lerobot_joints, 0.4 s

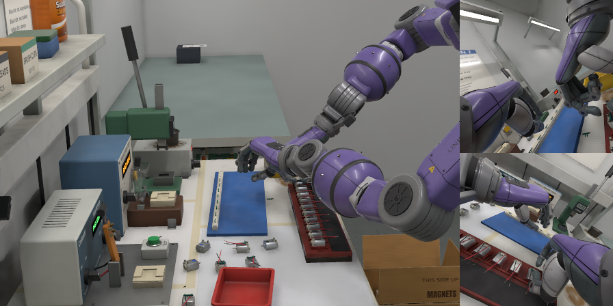R joints 86 83 -94 124 25 -37 75, 428 -290 39, 3 13 -99, 100 2 3, 3, tips 17 34 107, 18 60 108, 7 43 74, -10 40 66. L joints 63 0 -64 80 -14 -22 43, 532 -249 84, 48 -48 -73, -47 57 -68, 10, tips 15 -34 124, 21 -59 126, 4 -59 125, -12 -60 122. Torso joints 404. Base. Camera 492 1248 570, 6 -96 -28, -100 -5 -3
{"right_j1.pos": 85.8, "right_j2.pos": 82.6, "right_j3.pos": -93.6, "right_j4.pos": 123.5, "right_j5.pos": 25.0, "right_j6.pos": -36.8, "right_j7.pos": 75.4, "right_grip.pos": 3, "right_thumb_x.pos": 17.0, "right_thumb_y.pos": 33.9, "right_thumb_z.pos": 107.4, "right_index_x.pos": 18.2, "right_index_y.pos": 59.5, "right_index_z.pos": 108.0, "right_middle_x.pos": 6.6, "right_middle_y.pos": 43.5, "right_middle_z.pos": 73.8, "right_ring_x.pos": -10.0, "right_ring_y.pos": 40.3, "right_ring_z.pos": 65.9, "left_j1.pos": 62.6, "left_j2.pos": -0.1, "left_j3.pos": -64.5, "left_j4.pos": 79.7, "left_j5.pos": -14.4, "left_j6.pos": -22.0, "left_j7.pos": 42.8, "left_grip.pos": 10, "left_thumb_x.pos": 14.7, "left_thumb_y.pos": -34.2, "left_thumb_z.pos": 124.3, "left_index_x.pos": 21.1, "left_index_y.pos": -59.2, "left_index_z.pos": 125.6, "left_middle_x.pos": 4.1, "left_middle_y.pos": -59.2, "left_middle_z.pos": 125.4, "left_ring_x.pos": -12.5, "left_ring_y.pos": -60.1, "left_ring_z.pos": 121.8, "t1.pos": 404.1, "forward.pos": 0.0, "left.pos": 0.0, "turn_left.pos": 0.0}

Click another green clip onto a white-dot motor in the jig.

{"right_j1.pos": 85.3, "right_j2.pos": 80.4, "right_j3.pos": -92.5, "right_j4.pos": 122.9, "right_j5.pos": 23.5, "right_j6.pos": -41.1, "right_j7.pos": 80.6, "right_grip.pos": 1, "right_thumb_x.pos": 17.0, "right_thumb_y.pos": 35.0, "right_thumb_z.pos": 106.3, "right_index_x.pos": 18.1, "right_index_y.pos": 59.0, "right_index_z.pos": 108.0, "right_middle_x.pos": 6.6, "right_middle_y.pos": 43.5, "right_middle_z.pos": 73.9, "right_ring_x.pos": -10.0, "right_ring_y.pos": 40.3, "right_ring_z.pos": 66.0, "left_j1.pos": 62.6, "left_j2.pos": -0.1, "left_j3.pos": -64.5, "left_j4.pos": 79.7, "left_j5.pos": -14.4, "left_j6.pos": -22.1, "left_j7.pos": 42.8, "left_grip.pos": 11, "left_thumb_x.pos": 14.7, "left_thumb_y.pos": -34.0, "left_thumb_z.pos": 124.4, "left_index_x.pos": 21.0, "left_index_y.pos": -59.4, "left_index_z.pos": 125.8, "left_middle_x.pos": 4.1, "left_middle_y.pos": -59.4, "left_middle_z.pos": 125.5, "left_ring_x.pos": -12.5, "left_ring_y.pos": -60.1, "left_ring_z.pos": 121.8, "t1.pos": 404.1, "forward.pos": -0.1, "left.pos": 0.1, "turn_left.pos": 0.0}
